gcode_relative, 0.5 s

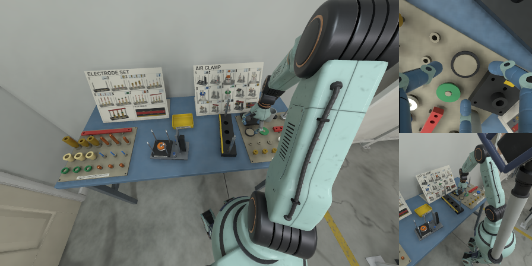R 342 -283 945, 0 0 -100, 94 -33 0, 74, tips 0 -45 146, 39 22 147, -39 23 146. Base. Head -24 54. Camera 39 180 1520, 53 -24 -81, -41 -91 0

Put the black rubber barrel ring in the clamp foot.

G91 G1 X-0.2 Y-0.2 Z-28.3 A0.2 B0.1 C0.1 S74.2
